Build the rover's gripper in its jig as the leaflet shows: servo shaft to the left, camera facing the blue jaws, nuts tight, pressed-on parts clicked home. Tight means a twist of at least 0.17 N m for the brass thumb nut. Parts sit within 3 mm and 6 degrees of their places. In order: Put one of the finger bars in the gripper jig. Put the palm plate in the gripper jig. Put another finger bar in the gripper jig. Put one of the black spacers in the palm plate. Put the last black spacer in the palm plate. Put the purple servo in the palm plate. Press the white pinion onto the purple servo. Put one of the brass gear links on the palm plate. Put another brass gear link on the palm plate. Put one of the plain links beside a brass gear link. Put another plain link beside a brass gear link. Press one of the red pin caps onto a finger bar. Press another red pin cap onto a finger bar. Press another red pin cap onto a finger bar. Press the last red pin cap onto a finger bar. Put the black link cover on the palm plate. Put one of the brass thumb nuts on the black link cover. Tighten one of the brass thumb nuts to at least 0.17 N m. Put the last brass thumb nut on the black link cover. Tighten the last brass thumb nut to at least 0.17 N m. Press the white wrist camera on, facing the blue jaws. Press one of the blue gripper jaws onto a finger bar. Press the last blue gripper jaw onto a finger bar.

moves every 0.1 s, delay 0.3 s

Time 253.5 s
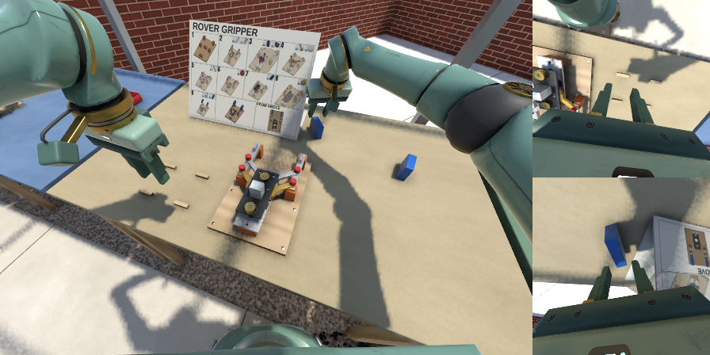C552 R544592388497594534401500490037e578539305 L447573308500600500407500536033e382533280

R502499488500497500500
R501499493
hold
hold
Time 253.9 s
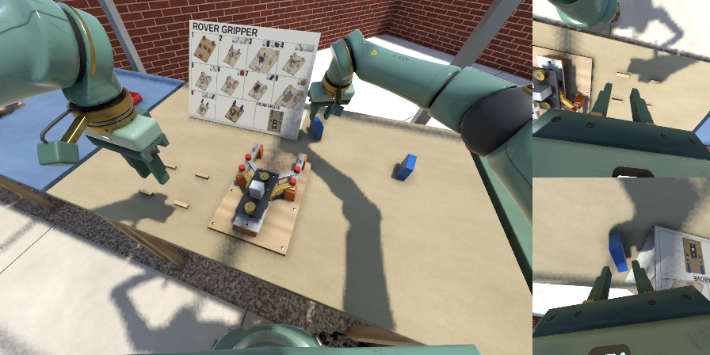C552 R544592384495594534401500486037e584539303 L447573308500600500407500536033e382533280

R500510500
R500521500500499500500
R501523500
R501519499
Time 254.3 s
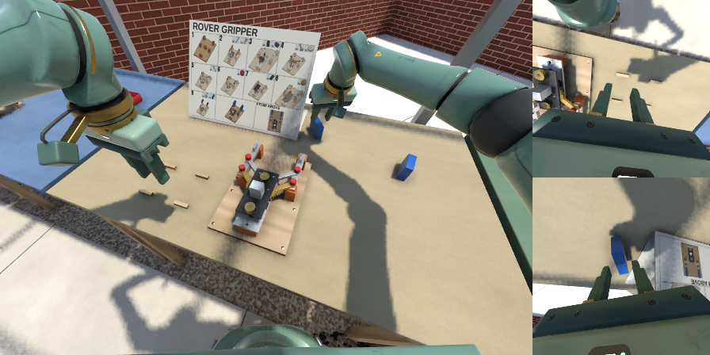C552 R545592383495594534401500485037e586539302 L447573308500600500407500536033e382533280

R500510499500500501500
hold
hold
R501500499500500500471
